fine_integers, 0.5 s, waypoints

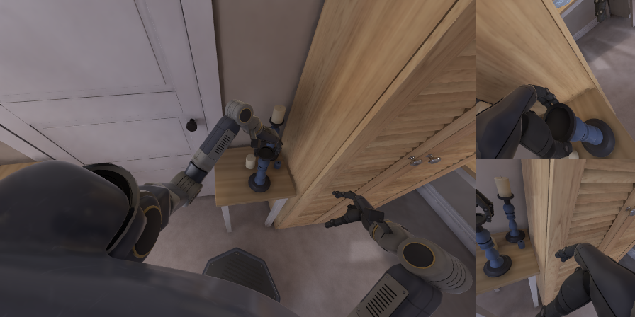R 382 -187 984, 9 49 -87, 98 -18 0, 96, tips 15 -12 123, 23 106 124, 6 106 125, -10 40 66, -22 39 60. L 522 82 984, 0 1 -100, -57 82 0, 66, tips 16 -6 125, 24 -87 125, 6 -87 125, -10 -41 58, -21 -40 52. Base. Camera 100 30 1495, 55 23 -80, 39 -92 0
38154,-18735,98369,-21121,-17663,-5610,9600,1506,-1228,12299,2326,10555,12429,592,10614,12531,-1017,4018,6642,-2165,3905,6008,52223,8167,98365,-9350,29937,101,6599,1553,-606,12453,2402,-8678,12502,578,-8731,12534,-958,-4139,5752,-2121,-4041,5228,0,0,0

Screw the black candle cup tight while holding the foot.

38142,-18803,98362,-21115,-17655,-5611,9600,1493,-1193,12310,2312,10562,12425,594,10616,12531,-1021,4035,6672,-2142,3905,6005,52321,8027,98310,5478,30949,-6,5188,1589,-1973,12435,2370,-8217,12506,596,-8311,12513,-966,-4184,5655,-2102,-4084,5191,3,-25,-1
